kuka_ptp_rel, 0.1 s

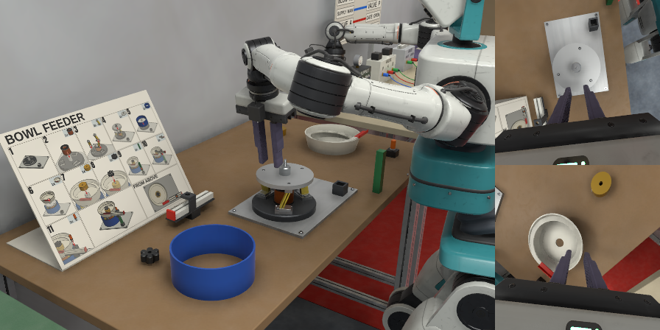R joints 98 67 -100 77 -72 92 -10, 465 -426 90, -9 24 -97, 33 -91 -26, 30. L joints 116 51 -109 106 -65 79 -49, 433 191 156, -3 -20 -98, -98 18 -1, 30. Torso joints 324. Base. Camera -3 1279 640, 38 -84 -39, -91 -42 0

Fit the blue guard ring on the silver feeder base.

R: PTP_REL {A1 -0.17, A2 0.00, A3 -0.06, A4 0.09, A5 -0.04, A6 -0.24, A7 0.03}
L: PTP_REL {A1 -0.24, A2 1.14, A3 -1.37, A4 -1.90, A5 -1.33, A6 1.24, A7 -9.30}
SET_torso({t1 1.9})
